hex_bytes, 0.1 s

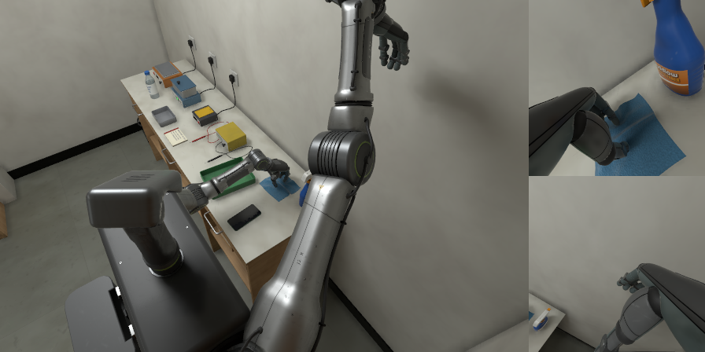R 258 411 732, 0 100 0, 83 0 56, 114, tips 18 -13 147, 25 124 148, 5 125 149, -15 125 145, -33 123 122. L 45 1165 1002, 0 100 0, -80 0 -59, 21, tips 18 -29 148, 18 -83 149, 8 -52 88, -11 -47 79, -25 -47 71. Camera 2038, -2 74 67, 100 3 0

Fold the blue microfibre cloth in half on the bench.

8008008008008008000008008008008008008008008008008008008008008008007FB80180E800800800D11800800800800800800800800800800800800800800800
